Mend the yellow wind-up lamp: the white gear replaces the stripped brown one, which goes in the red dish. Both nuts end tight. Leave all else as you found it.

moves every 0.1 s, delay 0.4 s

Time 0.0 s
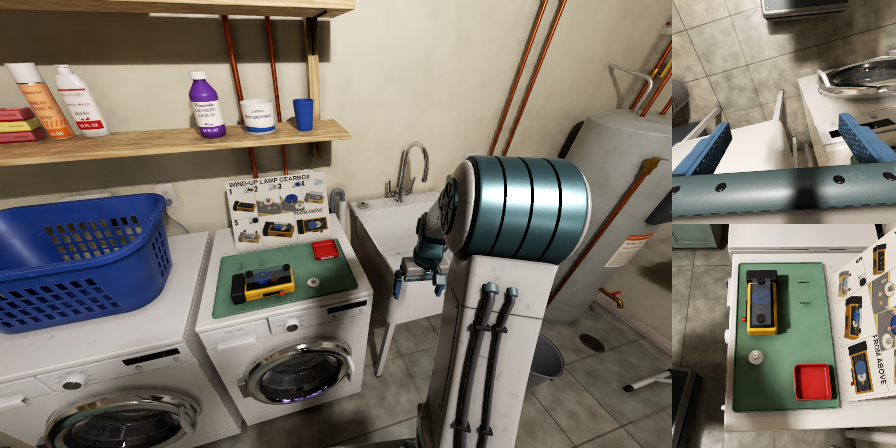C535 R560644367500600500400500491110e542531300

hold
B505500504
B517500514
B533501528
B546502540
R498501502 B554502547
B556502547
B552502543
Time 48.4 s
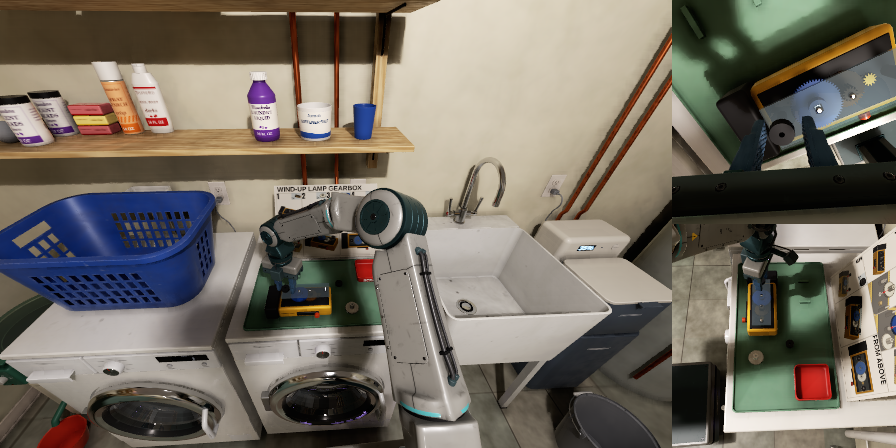C535 R463658385500600500593500464033e526559338

R499499500500562500500
R500499500500562500500
R500500500500562500500
R500500500500562500500
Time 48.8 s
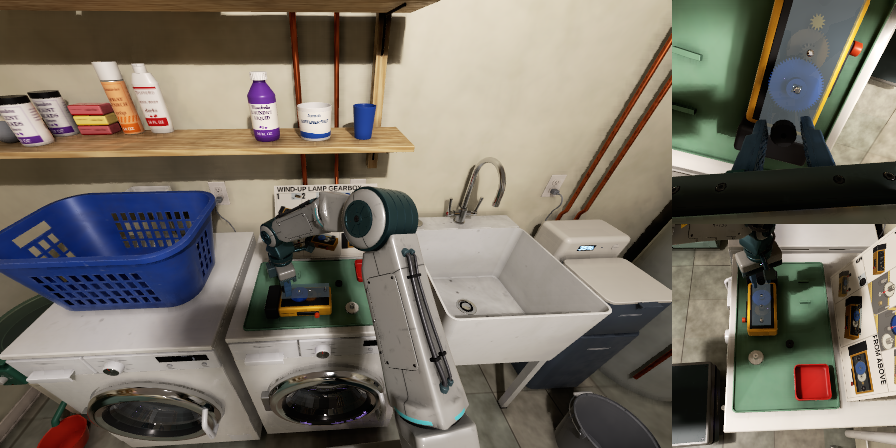C535 R463658385500600500522500403033e519555332

R500500499500562500500
R500499500500562500500
R500499500500562500500
R500500500500562500500
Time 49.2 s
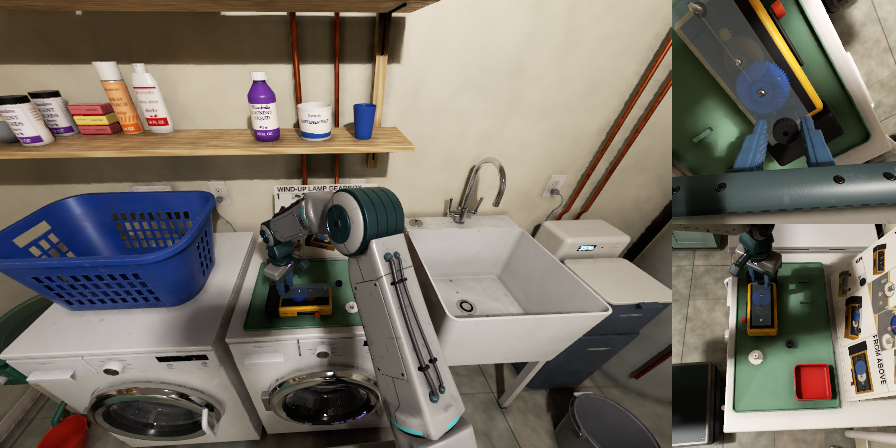C535 R463658385500600500438500422033e512552327

R500500500500561500500
R500500500500561500500
R500500500500562500500
R500500500500562500500
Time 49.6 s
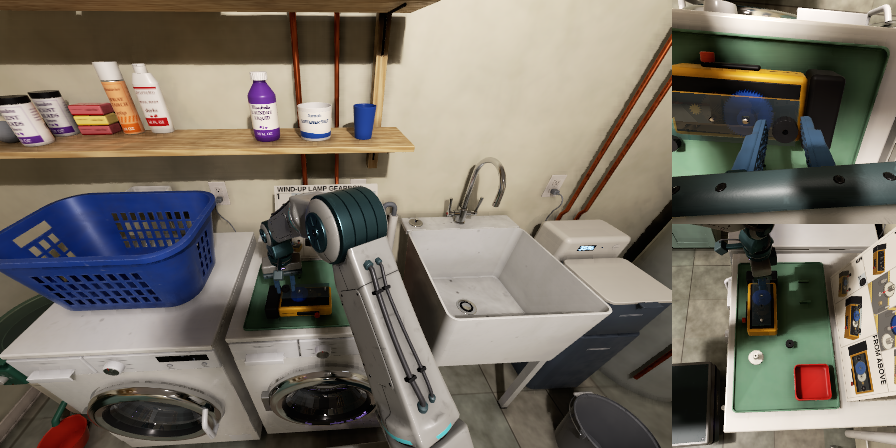C535 R463658385500600500401500489033e506551324

R500500500500562501500
R500500500500562501500
R500500500499562500500
R500499500499561500500
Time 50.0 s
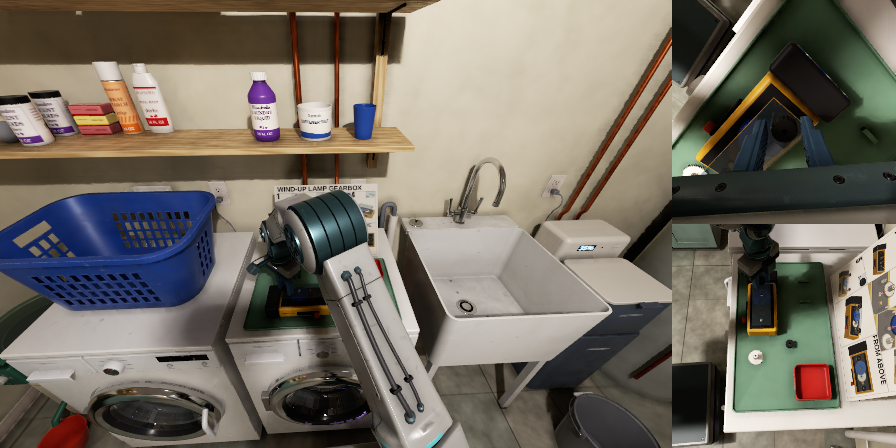C535 R463658385500600500430500571033e499551320

R500500500500557500500
R500500499500537500500
hold
R501500500500502500500
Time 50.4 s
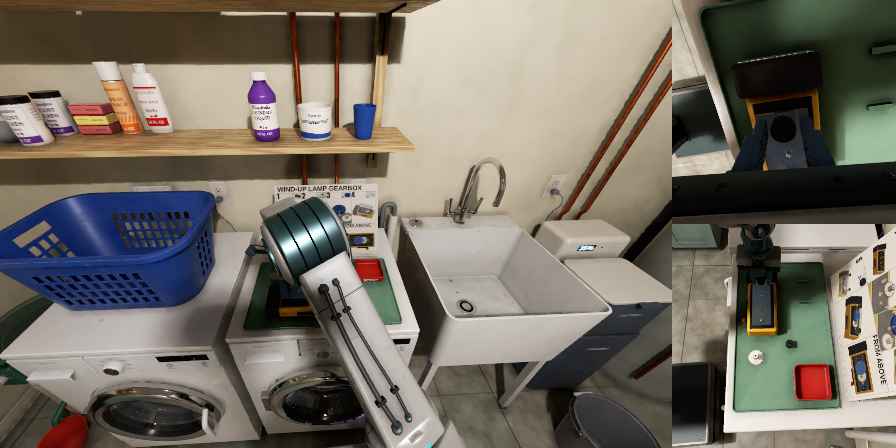C535 R463658385500600499523501597033e491553315

hold
R500499500500499500481
R500499500500492500500
R500500501501481500500
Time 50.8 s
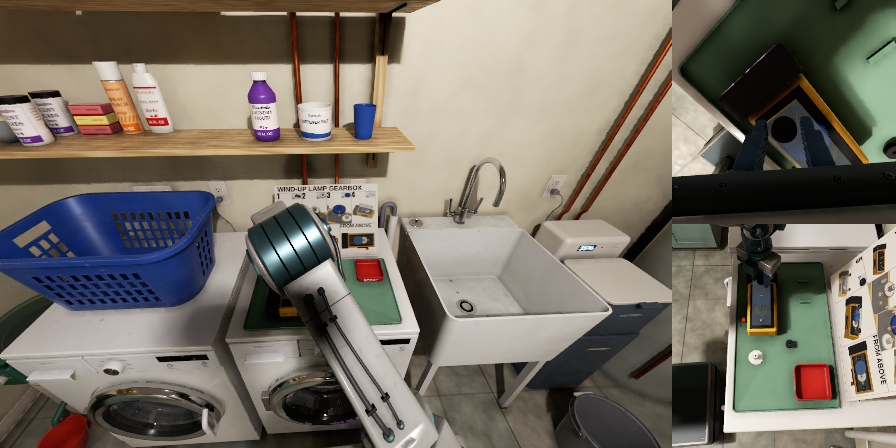C535 R463658384500600500553500585033e488553313

R500500501501463500500
R500500501500448500500
R500500500500440500500
R500500500501438500500
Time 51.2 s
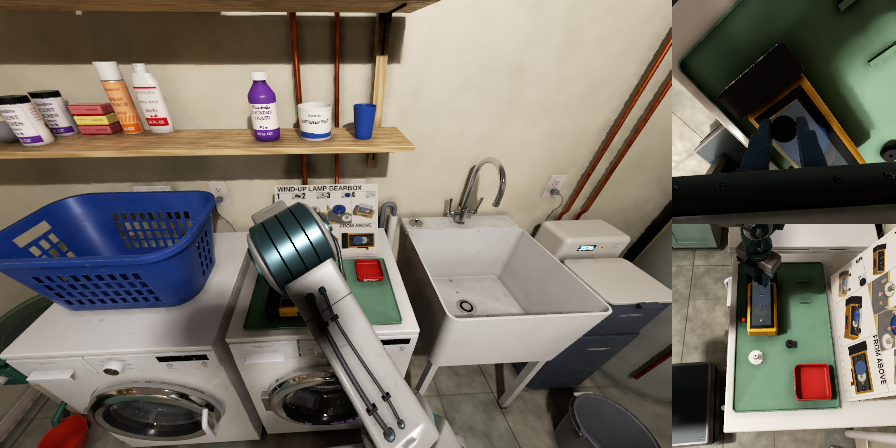C535 R463658384500600500542500591024e489553314

R500500500501438500500
R501500500501438500500e520498511
R501500500500438500500
R501500500500438500500
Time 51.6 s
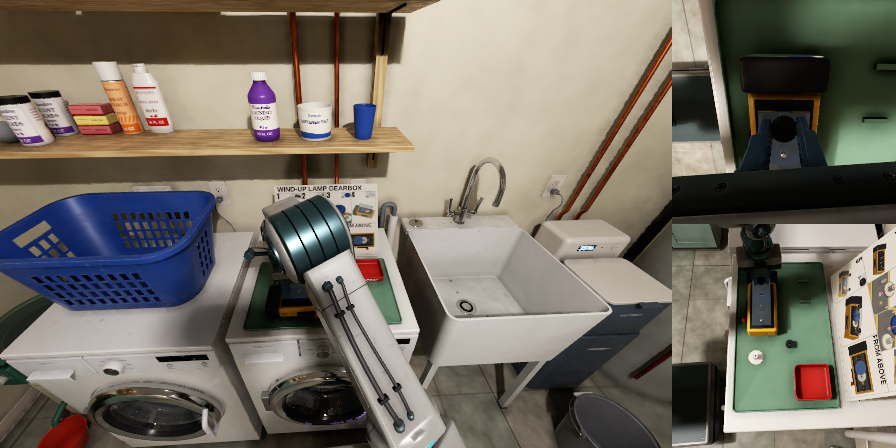C535 R463658384500600500463500593024e496552317

R501500499500438500500
R501500499500438500500
R501500499500438500500
R502500499500438500500
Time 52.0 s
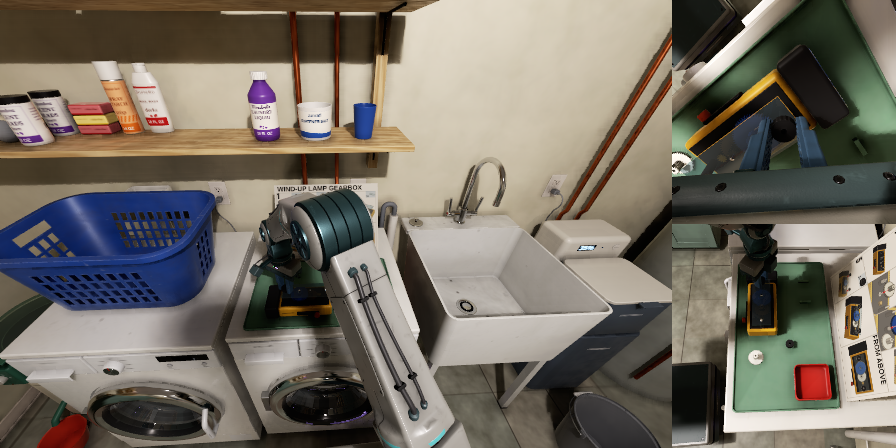C535 R463658385500600500408500539024e502551321

R502500499500438500500
R502500499500438500500
R502501500500438500500
R502501500500438500500
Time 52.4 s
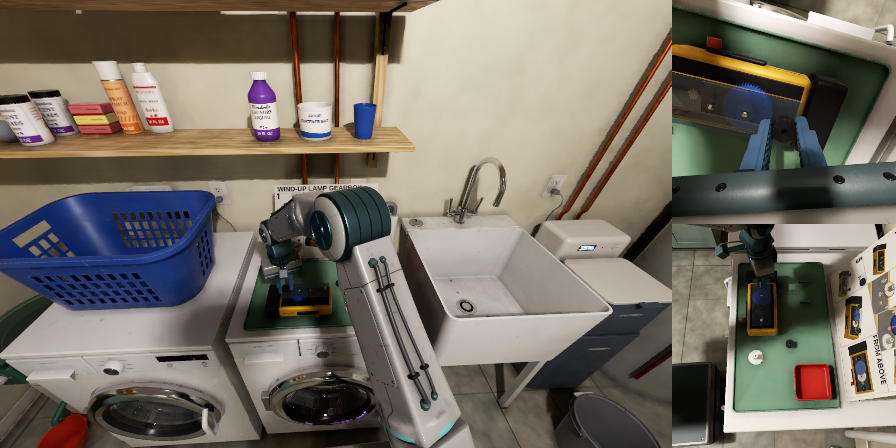C535 R463658385500600500418500443024e510552326

R503501500500438500500
R503501500500438500500
R503501500500438499500
R503501500500439499500
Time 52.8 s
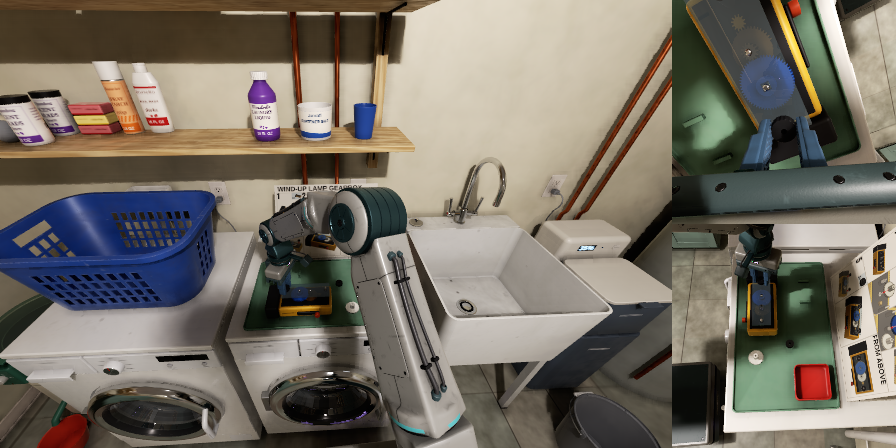C535 R463658385500600500483500401024e515553329

R502501501500439500500
R502501501500442500500
R502501501500463500500
R502501501500486500500
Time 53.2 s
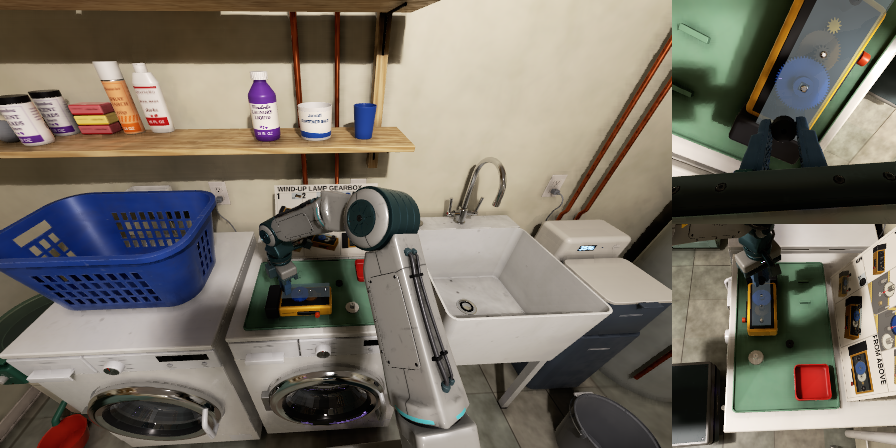C535 R463658384500600500567500426024e521556334

hold
hold
R500500500500500500500
hold
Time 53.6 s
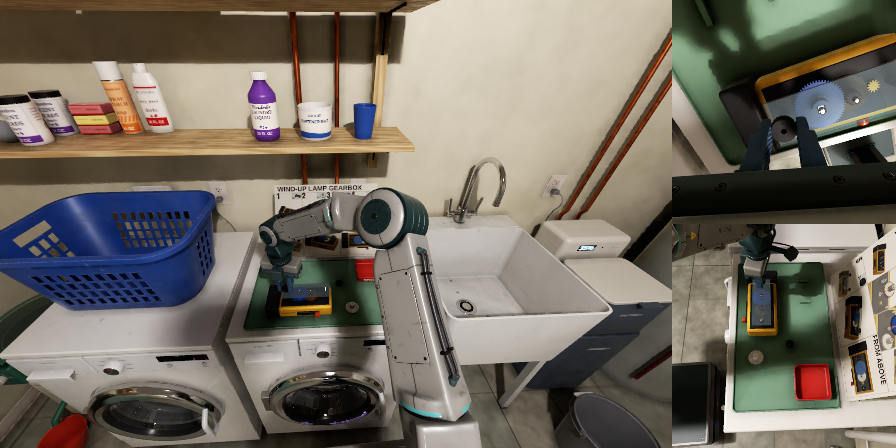C535 R463658384500600500598500482024e527559338

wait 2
R502501501500509500515
R502501501500520500509
R502501501500538500500
R501500500500553500500
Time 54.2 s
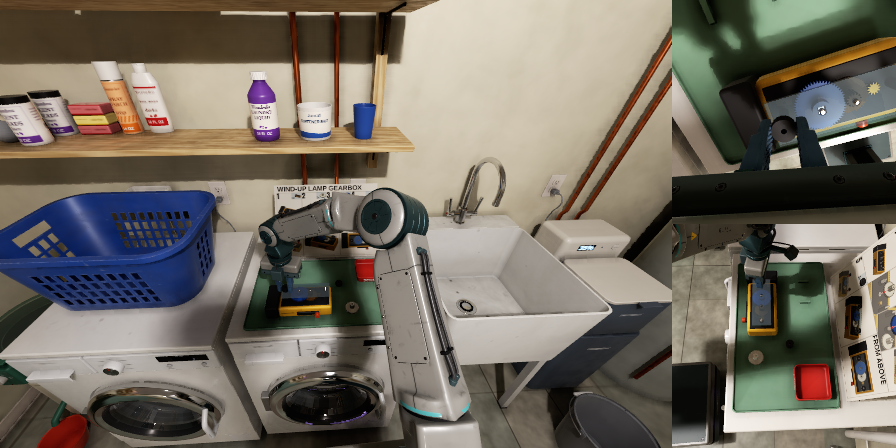C535 R463658384500600500599500483024e527559338

R500500499500561500500
R499500500500562500500
R499500500500562500500
R499499500500562500500
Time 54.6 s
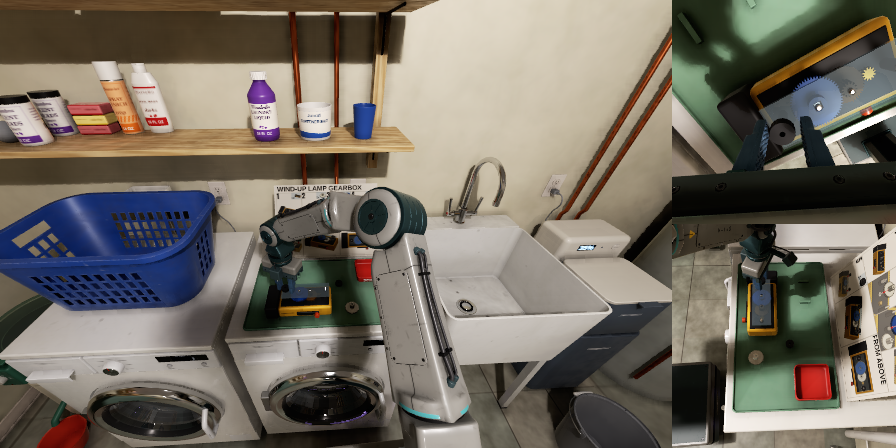C535 R463658385500600500585500447033e523557335

R501499500500562500500
R501499500500562500500
R500500500500562500500
R500500500500561500500
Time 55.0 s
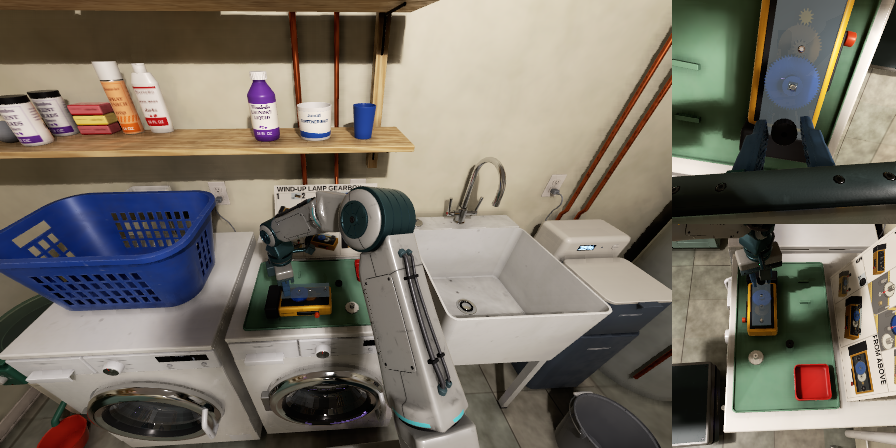C535 R463658385500600500511500401033e516553330

R500499500500561500500
R500499500500562500500
R500500500500562500500
R500500500500562500500
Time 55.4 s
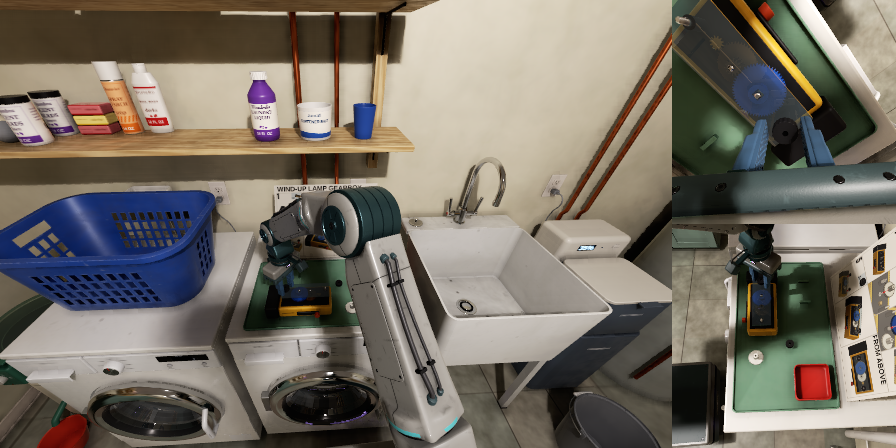C535 R463658385500600500437500422033e511552327

R500500500500562501500
R500500500500562501500
R500500500500562500500
R500500499499562500500
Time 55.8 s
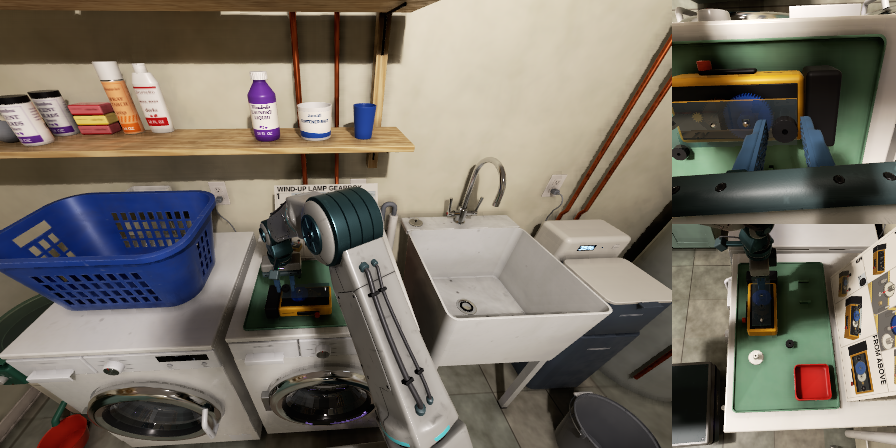C535 R463658385500600500400500500033e504551322

R500500499500561500500
R501500500500561500500
R500500500500562500500
R500500500500558500500
